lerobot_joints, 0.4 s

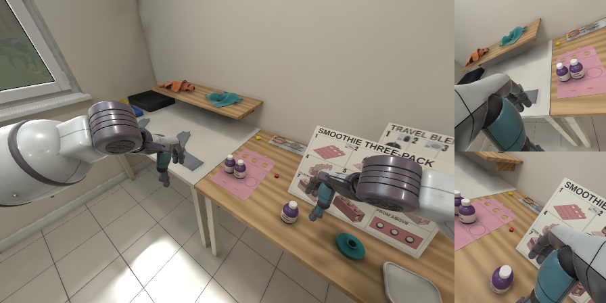R joints 104 69 -83 137 48 -75 87, 591 -212 127, -3 18 -98, 98 -19 -7, 84, tips 21 6 153, 30 110 155, 6 110 155. L joints 81 66 -46 137 52 -87 59, 599 253 195, 0 0 -100, -100 0 0, 84, tips 21 -6 154, 30 -110 154, 6 -110 154. Torso joints 399. Base. Head 9 38. Camera 234 13 582, 78 12 -61, 15 -99 0
{"right_j1.pos": 104.3, "right_j2.pos": 68.6, "right_j3.pos": -83.5, "right_j4.pos": 136.5, "right_j5.pos": 48.2, "right_j6.pos": -75.3, "right_j7.pos": 87.2, "right_grip.pos": 71, "right_thumb_x.pos": 21.4, "right_thumb_y.pos": 5.6, "right_thumb_z.pos": 153.3, "right_index_x.pos": 30.1, "right_index_y.pos": 109.8, "right_index_z.pos": 154.7, "right_middle_x.pos": 5.9, "right_middle_y.pos": 110.2, "right_middle_z.pos": 154.5, "left_j1.pos": 80.5, "left_j2.pos": 66.5, "left_j3.pos": -45.7, "left_j4.pos": 136.6, "left_j5.pos": 52.1, "left_j6.pos": -87.5, "left_j7.pos": 59.5, "left_grip.pos": 71, "left_thumb_x.pos": 21.4, "left_thumb_y.pos": -5.7, "left_thumb_z.pos": 153.8, "left_index_x.pos": 29.7, "left_index_y.pos": -110.4, "left_index_z.pos": 154.4, "left_middle_x.pos": 5.9, "left_middle_y.pos": -110.5, "left_middle_z.pos": 154.4, "t1.pos": 398.7, "forward.pos": 0.0, "left.pos": 0.0, "turn_left.pos": 0.0, "pan.pos": 8.7, "tilt.pos": 37.9}

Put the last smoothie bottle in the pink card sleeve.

{"right_j1.pos": 111.3, "right_j2.pos": 64.9, "right_j3.pos": -90.2, "right_j4.pos": 136.2, "right_j5.pos": 47.7, "right_j6.pos": -75.9, "right_j7.pos": 85.5, "right_grip.pos": 71, "right_thumb_x.pos": 21.4, "right_thumb_y.pos": 5.7, "right_thumb_z.pos": 153.3, "right_index_x.pos": 30.1, "right_index_y.pos": 110.0, "right_index_z.pos": 154.7, "right_middle_x.pos": 6.0, "right_middle_y.pos": 110.4, "right_middle_z.pos": 154.6, "left_j1.pos": 80.5, "left_j2.pos": 66.5, "left_j3.pos": -45.6, "left_j4.pos": 136.6, "left_j5.pos": 52.1, "left_j6.pos": -87.4, "left_j7.pos": 59.5, "left_grip.pos": 71, "left_thumb_x.pos": 21.6, "left_thumb_y.pos": -5.3, "left_thumb_z.pos": 153.8, "left_index_x.pos": 29.7, "left_index_y.pos": -110.0, "left_index_z.pos": 154.7, "left_middle_x.pos": 5.9, "left_middle_y.pos": -110.7, "left_middle_z.pos": 154.4, "t1.pos": 398.8, "forward.pos": 0.0, "left.pos": 0.0, "turn_left.pos": 0.0, "pan.pos": 8.6, "tilt.pos": 37.9}
